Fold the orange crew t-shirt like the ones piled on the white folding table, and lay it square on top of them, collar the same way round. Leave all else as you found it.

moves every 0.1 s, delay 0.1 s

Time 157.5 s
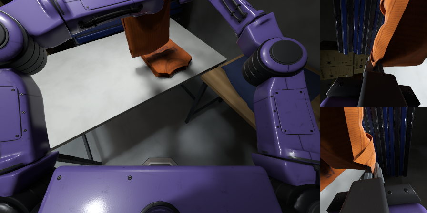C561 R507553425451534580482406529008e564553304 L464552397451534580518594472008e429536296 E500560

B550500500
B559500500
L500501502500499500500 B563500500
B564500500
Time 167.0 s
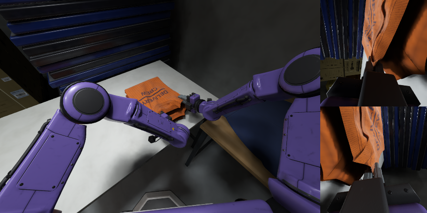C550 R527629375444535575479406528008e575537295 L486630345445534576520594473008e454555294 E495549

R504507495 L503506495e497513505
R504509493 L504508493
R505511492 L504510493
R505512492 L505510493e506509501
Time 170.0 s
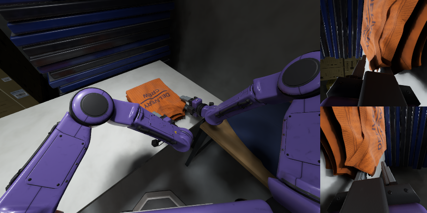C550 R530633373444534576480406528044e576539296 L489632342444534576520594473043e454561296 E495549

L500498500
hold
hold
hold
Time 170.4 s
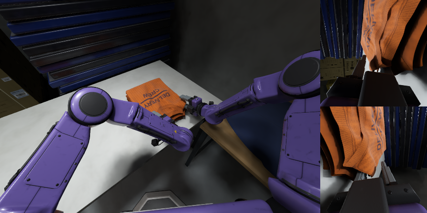C550 R530632373444534576480406527044e576539296 L489632342444534576520594473043e454561296 E495549

R501500498 L501500499
R503499497 L502500497
R504499494 L504500494e501501500
R506499493 L505499492
R507499491 L506499490
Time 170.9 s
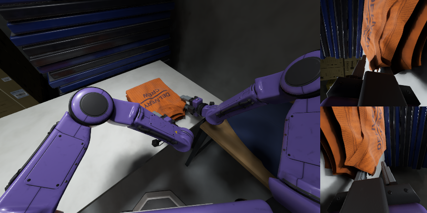C550 R531632372444534576480406527044e577538296 L490632341444534576520594473043e455561296 E495549

R508499489 L507498488
R510499487 L508499486
R511499486 L509499484
R513499485499500500500 L510499483499500499500
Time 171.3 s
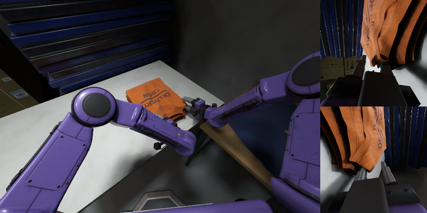C550 R534632368444534576480406527044e579537294 L492632337444534576520594473043e458560294 E495549

R513499485498500499500 L510498483498500499500
R514499485 L509499481497500498500e507496496
R515499485497500498500 L508499480497500498500e506495496
R516498485496500498500 L507498479497500497500e503494497
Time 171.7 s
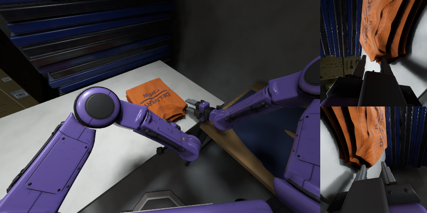C550 R538631363445536575479407529044e582535291 L495631331445536575522593471043e461558293 E495549

R517496486496500497508 L505496478496500497508e501492497
R517492488495500496500 L503493477496500497500
R517488490495500496510 L499488477495500497516
R518480493494500495500 L495480477494499496500
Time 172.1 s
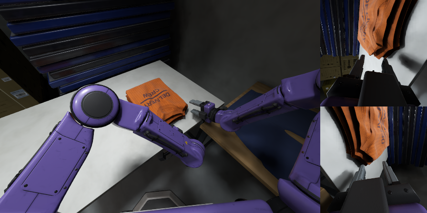C550 R543630359446541573476409533062e583531287 L497630325446541574524591467061e461556292 E495549

R518472496493500495513e500474469 L490472476493499495514
R518464500493500495500 L485465475493499494500e469468495
R519460504492500494512 L480460475493500494512e462467493
R519458508493500494500 L476458476492500494500e456467491
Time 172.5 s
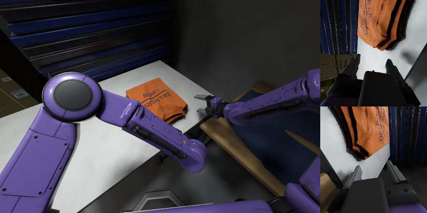C550 R549621358448549570471413540087e583523278 L494621317449549571529587461087e455548291 E495549

R519459510492500494507 L473458477492500495506e454469488
R517463510493501495500 L475463479493499496500e457473488
R515469509494501495500 L478469482494499496500
R511477507495501496500 L483477487495499497500
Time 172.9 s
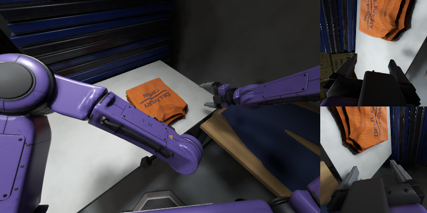C550 R555608361452558565465419547094e578515268 L485607309453558566535581453094e438536287 E495549

R508485505496500497500 L488484491
R504491503 L493491495
hold
hold
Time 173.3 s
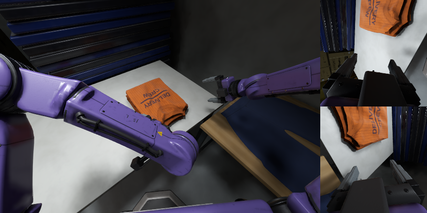C550 R557604363454562563463422550094e572513266 L482603307453561564536579451094e433533285 E495549

hold
L499500500
hold
hold
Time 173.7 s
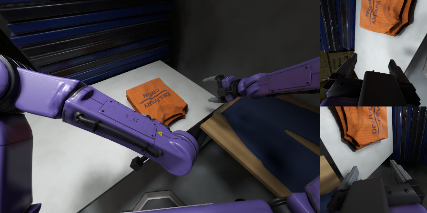C550 R557603363453562563463421550094e572513266 L482603307453561564536579451094e433533285 E495549

hold
hold
hold
hold
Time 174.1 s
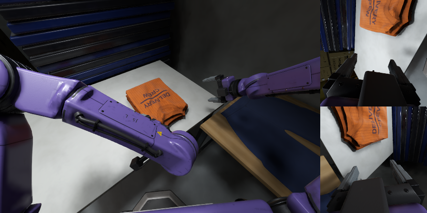C550 R557604363453562563463421550094e572513266 L482603307453561564536579451094e433533285 E495549

done
